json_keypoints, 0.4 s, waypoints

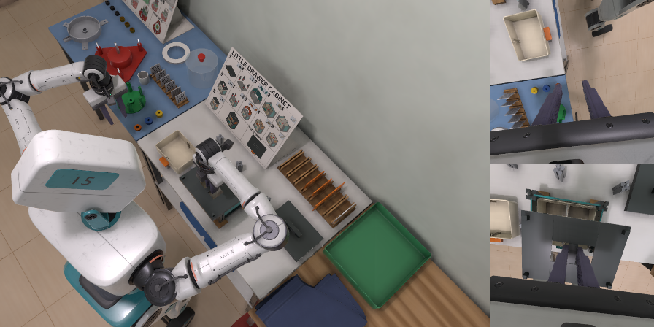R 392 -81 183, 0 -1 -100, -19 -98 1, 17. L 350 340 246, 0 0 -100, -98 18 0, 44. Base. Camera 30 -464 1402, 37 26 -89, 65 -76 5
{"right": {"points": [392.3, -79.9, 303.2, 395.3, -63.2, 183.0, 388.3, -99.8, 183.5]}, "left": {"points": [349.7, 340.2, 366.5, 318.2, 346.1, 246.5, 381.2, 334.3, 246.5]}, "base": [0.0, 0.0, 0.000]}

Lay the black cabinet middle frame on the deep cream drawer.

{"right": {"points": [396.6, -58.5, 276.0, 399.1, -48.5, 156.1, 395.3, -68.1, 156.0]}, "left": {"points": [349.3, 339.4, 366.6, 317.8, 345.1, 246.6, 380.8, 333.8, 246.6]}}
